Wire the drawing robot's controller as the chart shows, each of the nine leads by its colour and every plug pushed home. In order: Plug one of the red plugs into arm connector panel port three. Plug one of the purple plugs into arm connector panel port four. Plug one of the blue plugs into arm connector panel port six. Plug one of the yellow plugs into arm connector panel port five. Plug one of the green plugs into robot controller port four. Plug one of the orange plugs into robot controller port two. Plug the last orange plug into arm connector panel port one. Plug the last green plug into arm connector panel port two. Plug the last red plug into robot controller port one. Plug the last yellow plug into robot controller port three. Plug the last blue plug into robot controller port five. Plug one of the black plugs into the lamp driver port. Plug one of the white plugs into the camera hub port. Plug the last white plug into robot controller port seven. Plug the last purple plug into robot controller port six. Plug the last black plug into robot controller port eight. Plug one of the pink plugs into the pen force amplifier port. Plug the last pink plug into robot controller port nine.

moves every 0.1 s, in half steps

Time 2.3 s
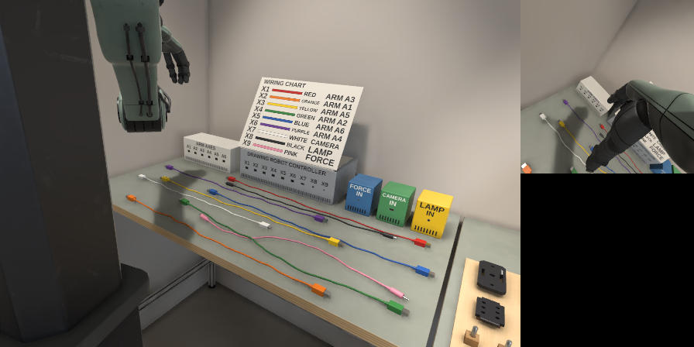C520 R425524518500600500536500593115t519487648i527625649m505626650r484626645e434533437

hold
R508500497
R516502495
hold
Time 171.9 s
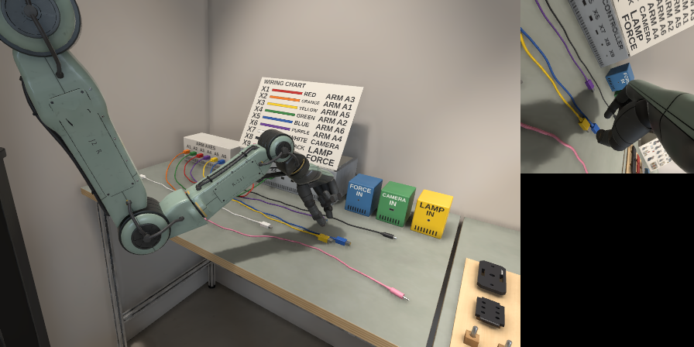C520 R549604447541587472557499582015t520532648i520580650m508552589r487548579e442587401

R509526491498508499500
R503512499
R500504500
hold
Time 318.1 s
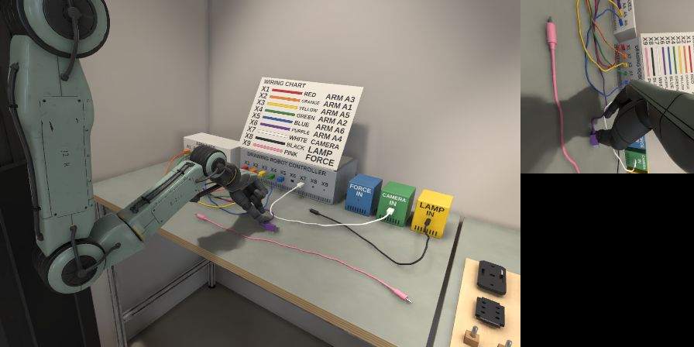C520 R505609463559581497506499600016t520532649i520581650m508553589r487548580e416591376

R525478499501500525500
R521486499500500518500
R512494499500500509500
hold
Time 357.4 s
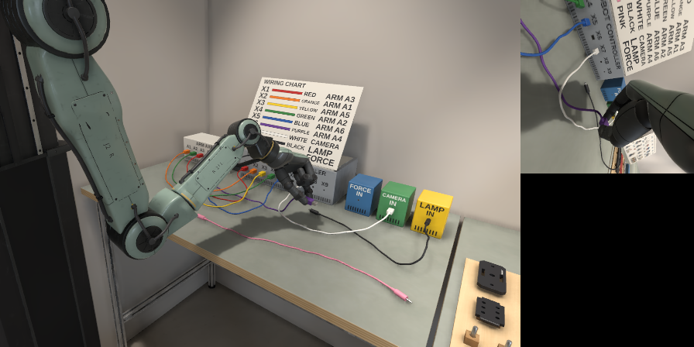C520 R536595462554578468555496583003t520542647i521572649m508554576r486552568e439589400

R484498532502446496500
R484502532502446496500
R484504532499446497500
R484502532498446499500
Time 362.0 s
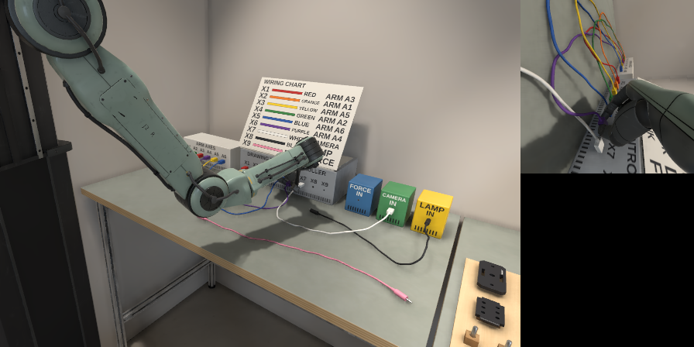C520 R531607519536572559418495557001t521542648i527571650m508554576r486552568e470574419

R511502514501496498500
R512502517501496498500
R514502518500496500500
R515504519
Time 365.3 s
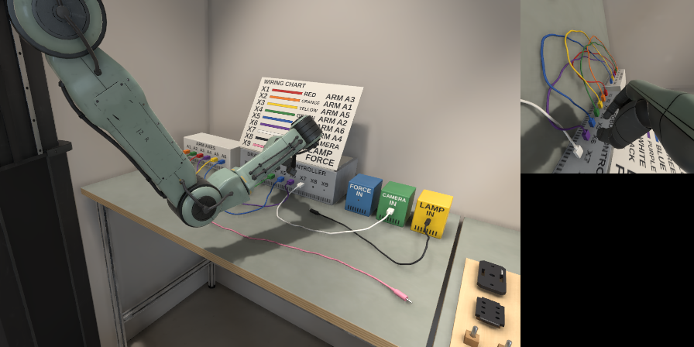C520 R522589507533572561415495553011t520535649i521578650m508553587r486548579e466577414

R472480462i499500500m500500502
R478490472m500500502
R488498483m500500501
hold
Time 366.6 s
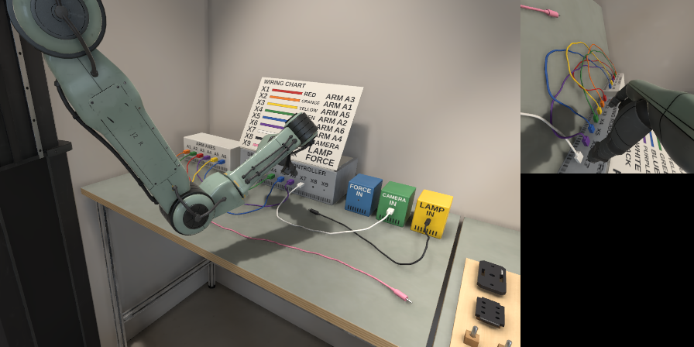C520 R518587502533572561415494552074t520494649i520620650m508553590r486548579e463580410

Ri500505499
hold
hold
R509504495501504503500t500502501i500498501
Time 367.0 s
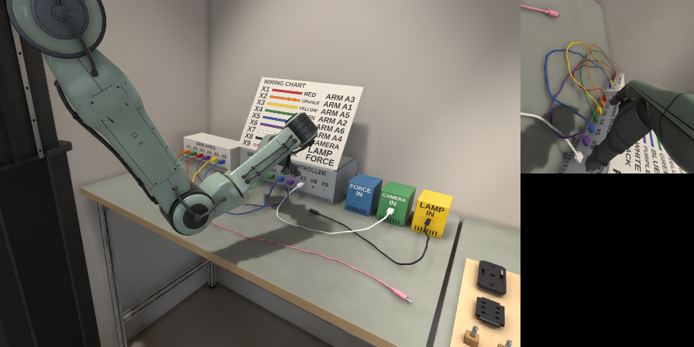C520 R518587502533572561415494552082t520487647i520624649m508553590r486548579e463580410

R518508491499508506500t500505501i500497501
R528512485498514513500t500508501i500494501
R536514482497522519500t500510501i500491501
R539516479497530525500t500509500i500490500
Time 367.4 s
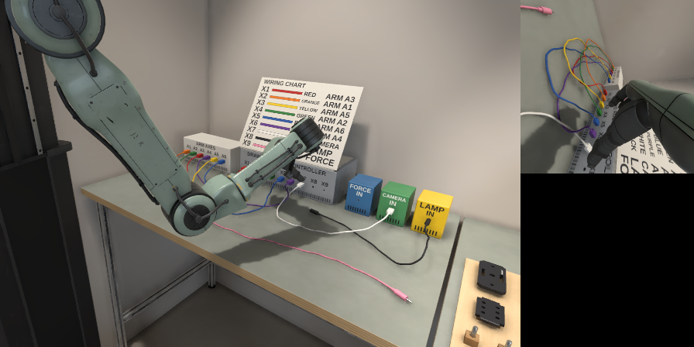C520 R524590498532576557422487561071t520494649i520616650m508553590r486548579e464580409

R542516478497538530500t500506500i500490499
R539516479495540533500t500504498i500490499
R541516480495540533500t500504498i500490496
R542516478495542533500t500507500i500490491
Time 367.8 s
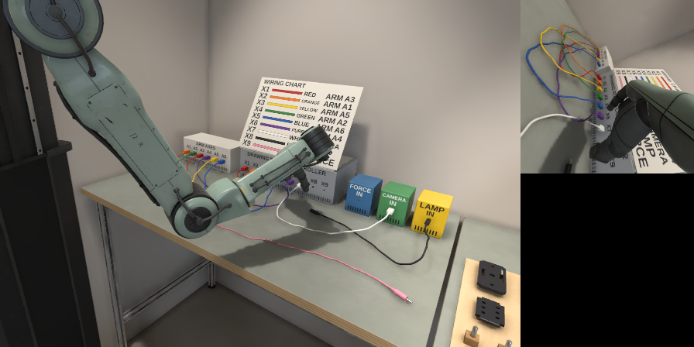C520 R533594493527585545449473582055t520503649i520602649m508553590r486548579e466580406

R542516478495542533500t500508499i501491486
R542516478493542532500t500509495i502491485
R542516478494542530500t501511487i502491491
R542518478496542531500t502511482i502491496
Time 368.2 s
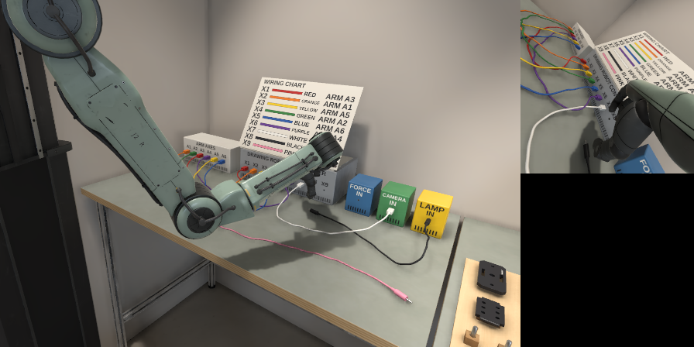C520 R542598488516593534486469594036t521516643i522588631m508553590r486548579e468579405

R539518479495540533500t501509486i501491499
R539516479495540533500t501508493
R542516478495542533500t500509498
R540518477493542532500t500508499
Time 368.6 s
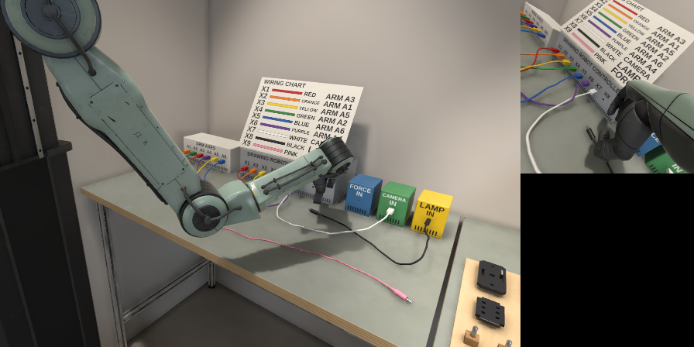C520 R551602483500596527524473593019t522528629i523580630m508552589r486548579e472577405

R537520480494542530500t500504499
R531522482496542531500t501500499i501496499m500500499
R525528486496540531500t500498500i500499500m500500501
R516532490495536529500t500502500m500500501
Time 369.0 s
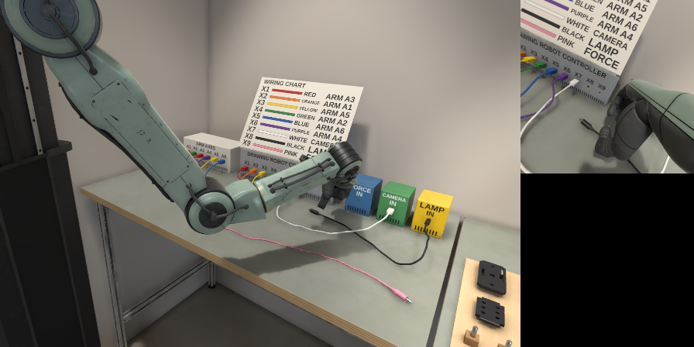C520 R557608479484595526557487581015t522531628i524577630m508552589r486548579e475575405

R509534495495530524500i500498500m500500499
R504530497496522518500t501507498i501494498m500500496r500500497
R501524498497516510500t500499500i500501500m500501500r500500501
R500512500498508504500t500499501m500500502r500500501
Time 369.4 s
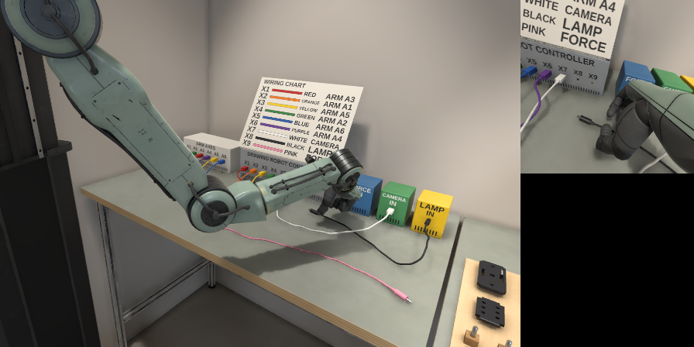C520 R558614478474593528572499569009t523535627i524575629m508552587r486548578e475575405

R498504499
hold
hold
R500500500
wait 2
R491504509t500501500i500499500
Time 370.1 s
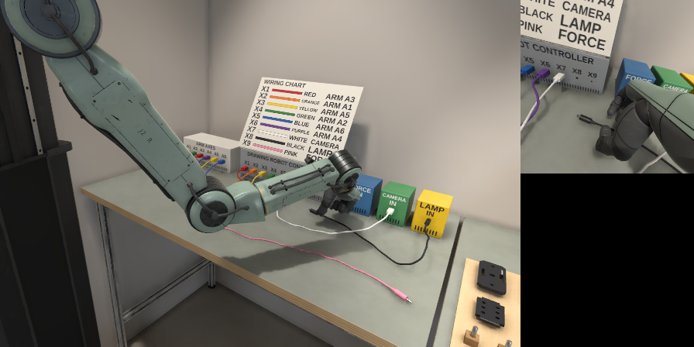C520 R558615478474593527573500569013t522534629i523579630m508552590r486548579e475575405

R479508521t500502499m500500499
R470512530t500501500m500501500
R466514532t500502500i500499500m500500499
R476518522t500504499i500497499m500500497r500500497
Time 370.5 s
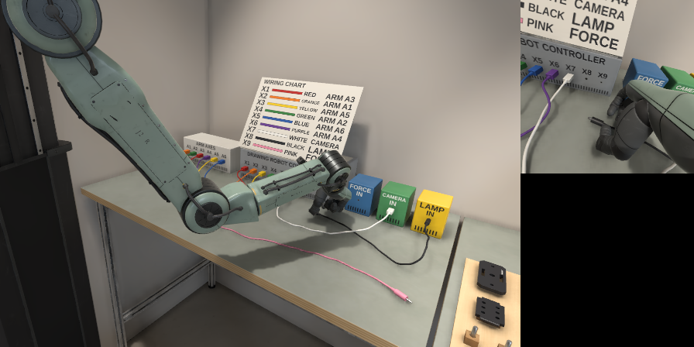C520 R552617484474593527572500569011t523535629i523578630m508553589r486548579e471577407

R488524512t499500500i500500501m500500501r500500501
R496522504t500499500r500500501
R499516502i500501501m500500502
R500508500
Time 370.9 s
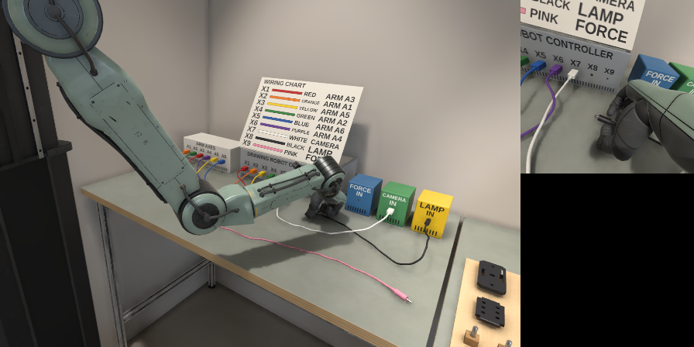C520 R550622485474593527572500569010t522536628i523578631m508553590r486548580e470578407

hold
Rt500501501i500498500
Rt500505500i501495500
R500502500
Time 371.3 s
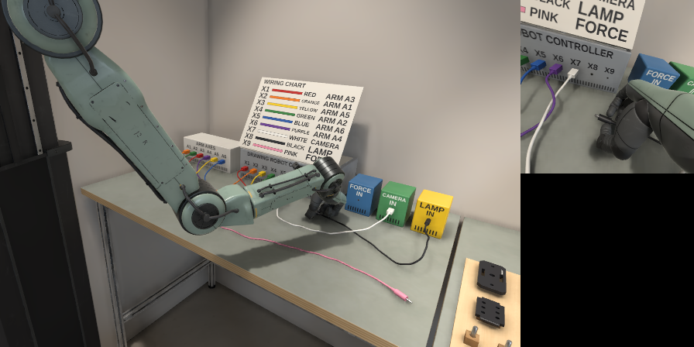C520 R550622485474593527572500569006t523538628i524574631m508552590r486548580e470578407

Ri500495500
Ri500495500
R500502500i500495500
Rt500502500i501495500
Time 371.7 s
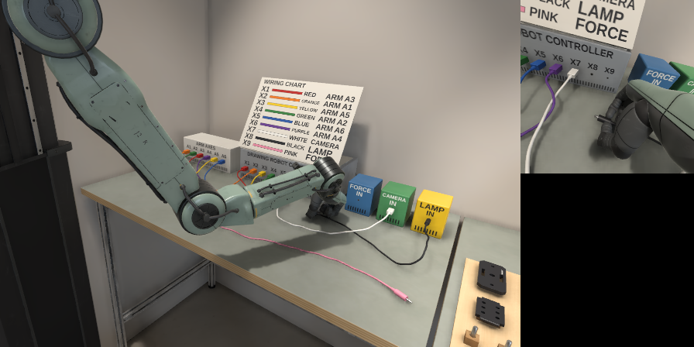C520 R550622485474593527572500569001t523540628i524569631m508552590r486548580e470578407

Rt500501499i501497498
Rt501508496i502492495m500500497r500500497
Rt501514492i502486491m500499496r500500496
Rt501512495i502489494m500500496
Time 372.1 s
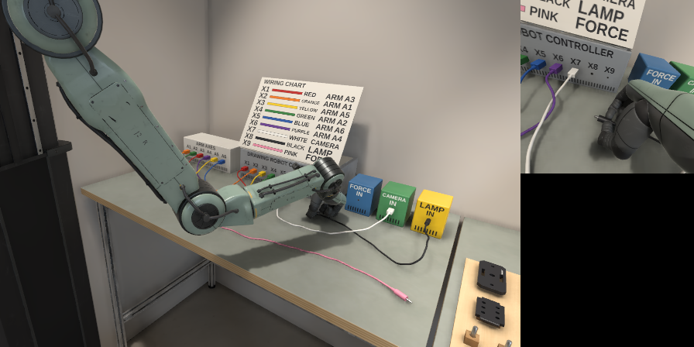C520 R550622485474593527572500569000t523542627i525567629m508552586r486548576e470578407

Rt500508498i501492497m500500496r500500497
Rt500507498i501494498m500500496r500500497
Rt500508497i501492497m500500496r500500497
Rt501510496i502490495m500500496r500501497
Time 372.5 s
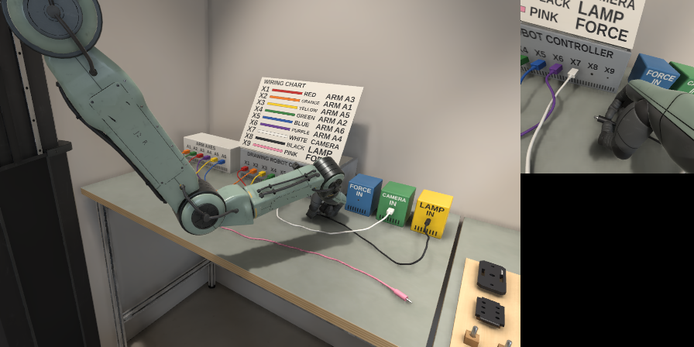C520 R550622485474593527572500569000t522542628i525567631m508552581r486549573e470578407

R500500500t502512494i503488493m500500496r500501497
R500492500501506503500t502514493i503487492m500500496r500501497
R500480500500512504500m500501497r500501497
R498466499498520504500t501509495i497491495m500501497r500501497
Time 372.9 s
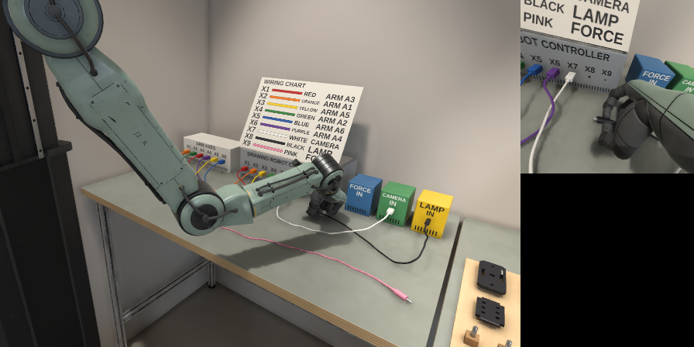C520 R550619485474592529577501564000t521542628i531565630m508553577r486550569e469578407

R496458498497530505500t502508496i495494497m500501498r500501498
R496456496496540507500t503510495i497492496m500501499r500502499
R494456495496548509500t503512494i501490494
R487460498495552511500t503514493i502488493
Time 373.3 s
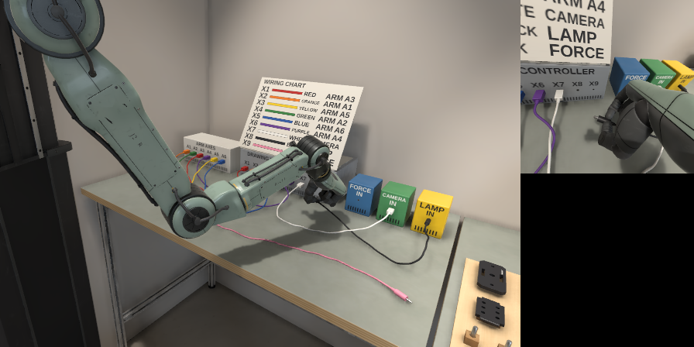C520 R549609485479592534593508535000t522542628i525566630m508554575r486552567e464580407

R482468500494552513500t503516492i503487492
R474478507495552511500t503517491i503485491
R468484515495554511500
R463492522495554511500
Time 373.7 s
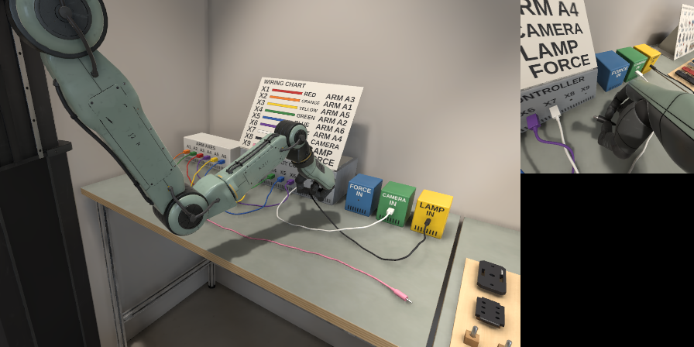C520 R543605487487591539598517494000t523542628i526566631m508554575r486552567e459581411

R463500524495552511500
R469508527494552513500
R480512528494550513500
R492518530495544511500
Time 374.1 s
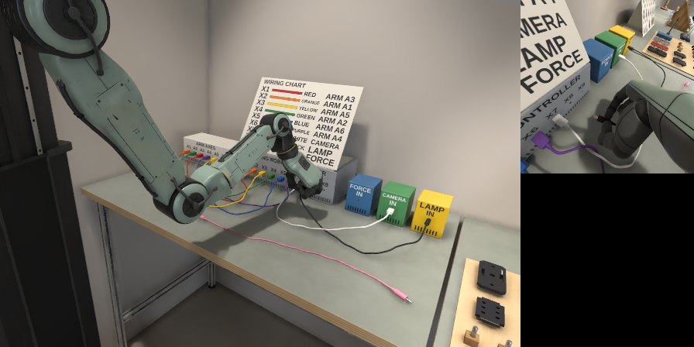C520 R538607493494592540587524457000t523542628i526566631m508554575r486552567e458579419

R504520529496538509500
R510520525497526505500
R511518519498516504500
R505510509
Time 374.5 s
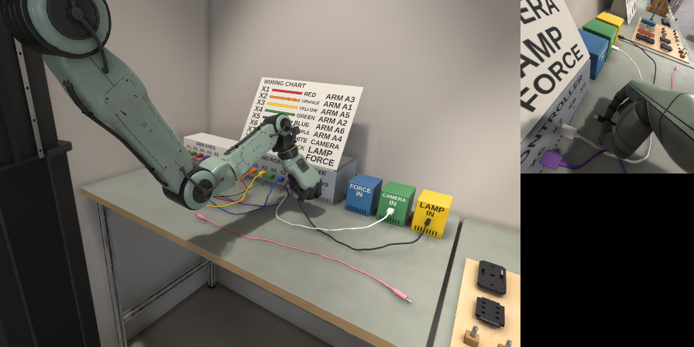C520 R540611498498592539576526441000t523542628i526566631m508554575r486552567e461574427

hold
Rt503516492i502487492
Rt503511494i501490494r500500499
Rt502507497i500494497
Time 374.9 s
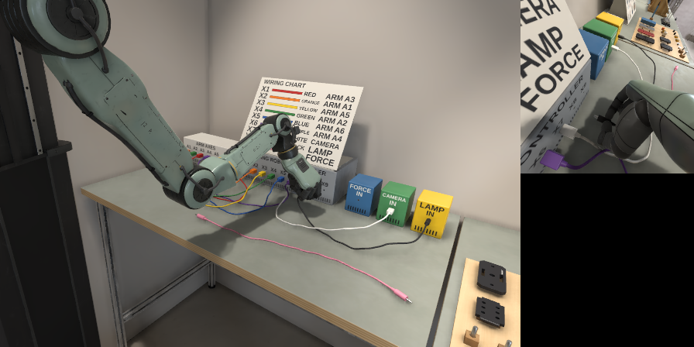C520 R540611498498592539577526441000t524542628i525567631m508554575r486552567e461574427

hold
Ri501494497
Rr500500501
hold
hold
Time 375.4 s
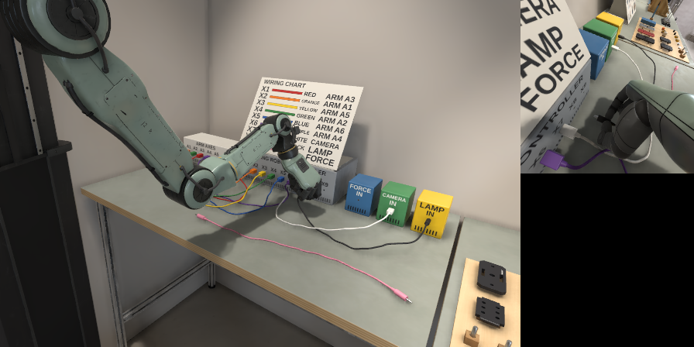C520 R540611498498592539577526441000t524542628i525567631m508554575r486552567e461574427

R504500504
R508500511501500498500
R514498518504498497500
R516498521504496497500
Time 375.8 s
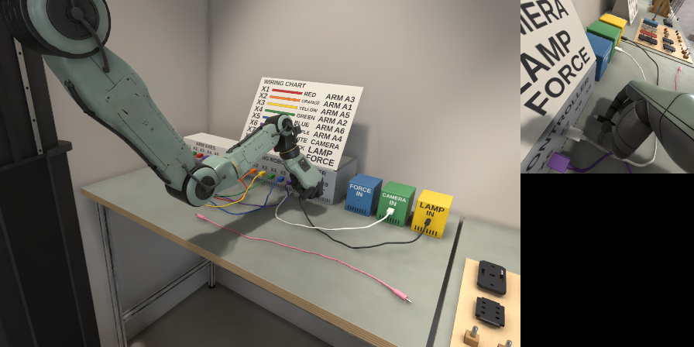C520 R542611501498592540578526443000t524542628i525567631m508554575r486552567e462573429

R518498522504498497500
R518500522504498497500
R515500519504498497500
R511498514502498496500t501508496i501493496
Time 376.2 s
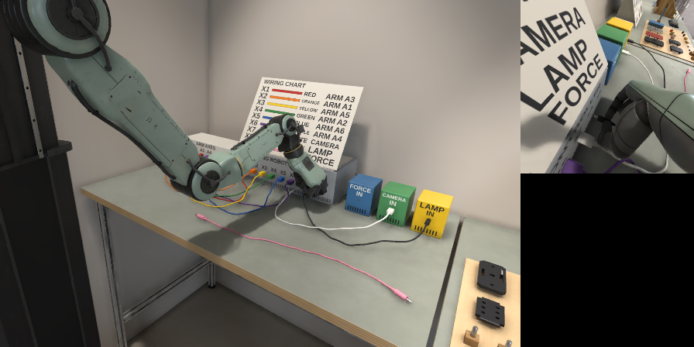C520 R546611505499591542579526445000t524542628i525567631m508554575r486552567e465570431

Ri501494496
hold
Rt501507497
hold
R500500500503500499500
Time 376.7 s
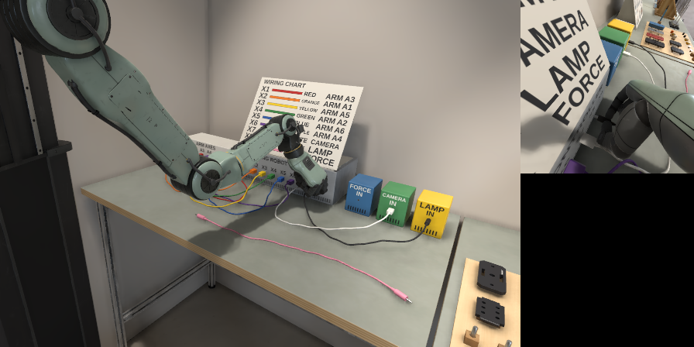C520 R546611506500591542580526445000t523542628i525567630m508554575r486552567e465570432

R501500503505498498500t501508497i501492497
R502500505505496498500
R504500506
R504500506
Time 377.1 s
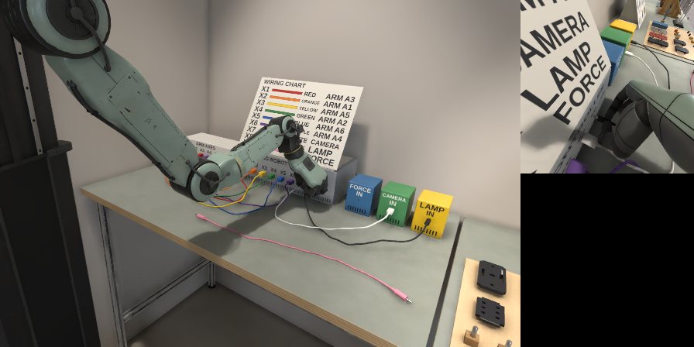C520 R547611507500589545581526447000t523542628i524567631m508554575r486552567e464571431

R504498506500502500500
R503498508t502509496i502491495
Rt502511495i502490494m500500501
Rt503513494i503488493
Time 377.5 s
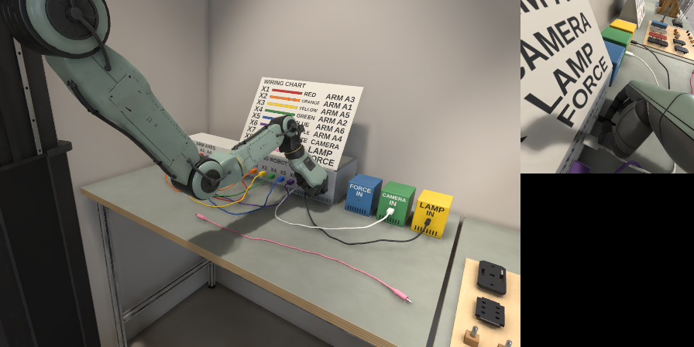C520 R547611507500590545580526446000t523542628i524567631m508554575r486552567e465570432

Rt503514493i503486492
Rt503516492i503484490
R501498507501500498500t503517491i501482488
hold
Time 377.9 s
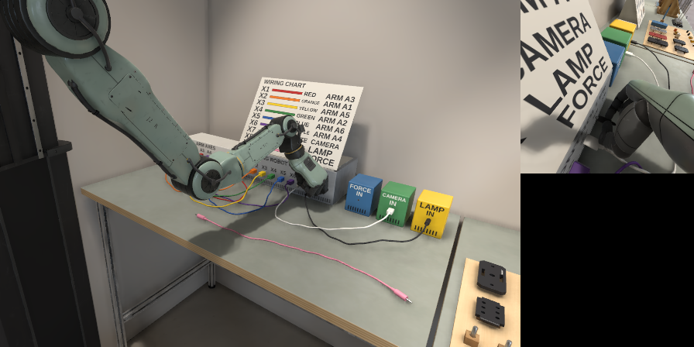C520 R547611508501589545580526446000t522543628i524567631m508554576r486552567e465570432

R502498505t504517490i504483489
R502498505500500500500
R503498508
R503498508500502500500
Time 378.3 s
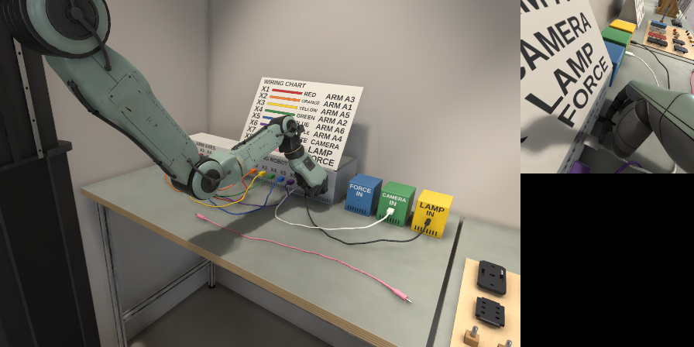C520 R547611508501590545580526446000t522543628i524567631m508554576r486552567e465570432

R504498511
R505498512500502500500
R506498514
R506498514501502498500
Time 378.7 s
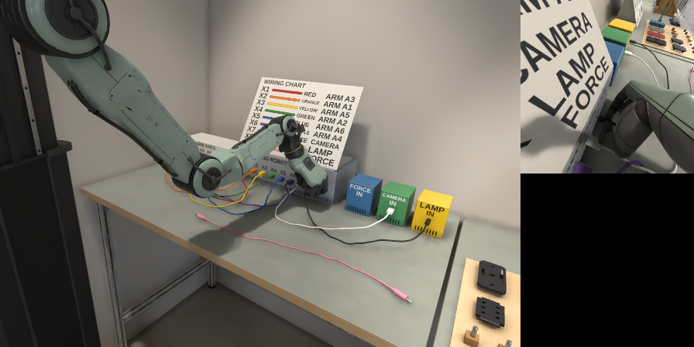C520 R548611508501590544579526444000t522543628i524567631m508554576r486552567e465569433

R508498515
R509498518
R508498515
R506498514t503517491i504482489
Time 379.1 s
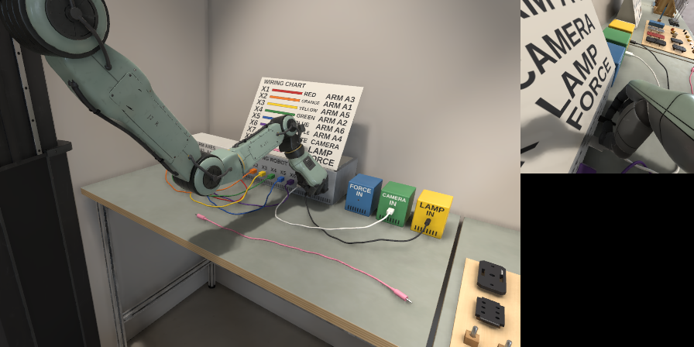C520 R548611509502589545578526444000t522543628i524567631m508554576r486552567e466568434

hold
R507498517
hold
hold
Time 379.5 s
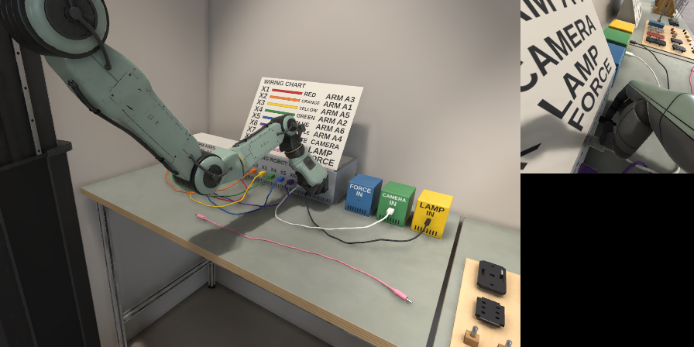C520 R548611510502589545578526443000t520543628i524568632m508554576r486552567e466568434

hold
R502500505t502509496i502490495
R498500499502500501500t501500500i500499500
R496502498t500499500i500501500
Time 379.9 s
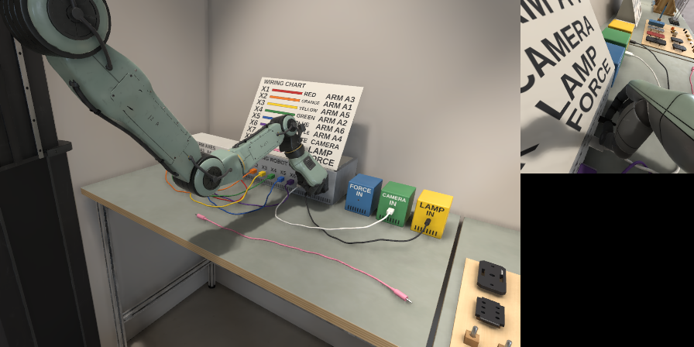C520 R548611509502589546578527444000t521542628i524568632m508554576r486552567e466569433

hold
Rt499499500i500501500
Ri500501500
Rt499495500i499505500m500500501r500500501
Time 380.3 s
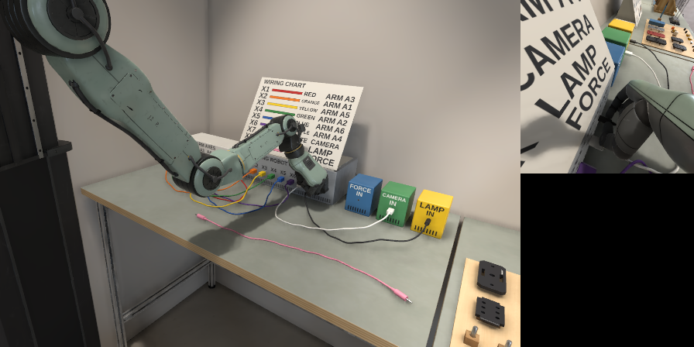C520 R548611509502589545578527444002t520541628i524570632m508554576r486552567e466569433

Rt501493500i499509499m500499506r500498505
Rm500498509r500499506
Rt502498500i500503499m500498509r500499506
R499494497t501498501i500502500m500500507r500499506
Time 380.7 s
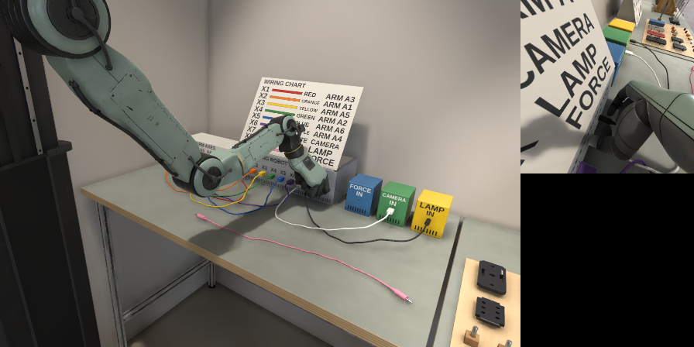C520 R548611509502589545578527444011t522535628i523578631m508552586r486551574e465569433

R495482491500498500500i500501500r500498505
R491466482498496499500r500498504
R486452469495494497500m500500501
R485446453488488496500
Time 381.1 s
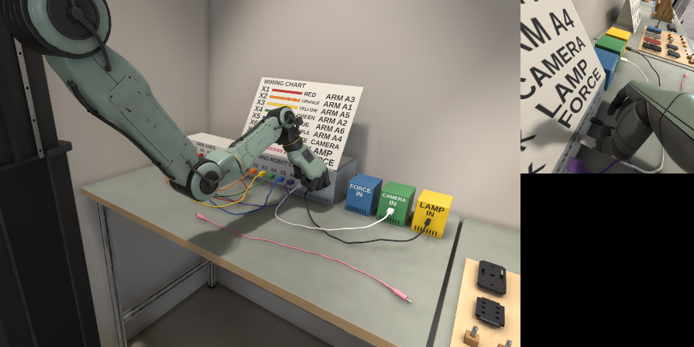C520 R546603504502590543581524446013t522534629i523579631m508552589r486548579e464571431

R492452434482480496500
R504462419480476495500
R519482407477472493500
R531498397474470494500
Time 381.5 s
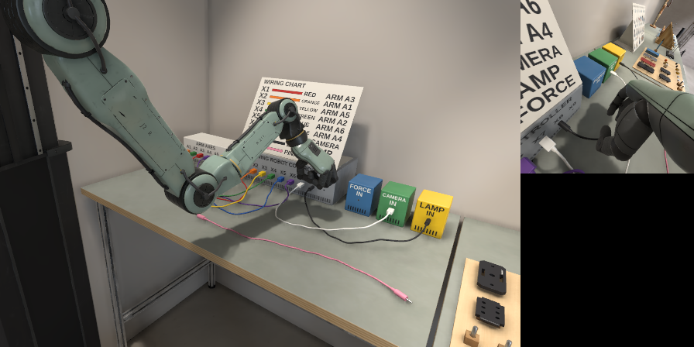C520 R548596484500596528591512460013t522533629i523579631m508552589r486548579e463575424

R540506392474470494500
R542508392475470492500
R540510392475470492500
R539510394475472492500
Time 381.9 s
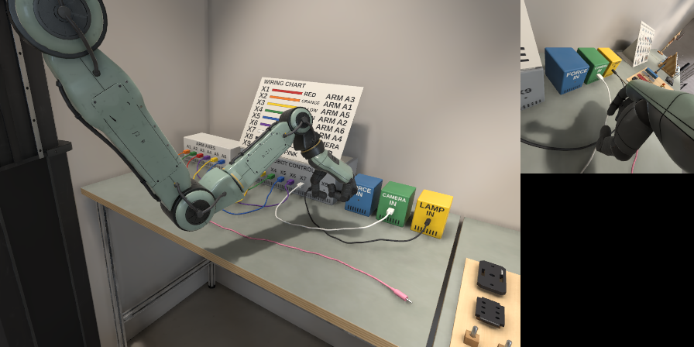C520 R557598460500600509598501481013t522533629i523579631m508552589r486548579e463579413

R541510393476472490500
R541508393476470490500
R540510392475470492500
R541508393475472492500
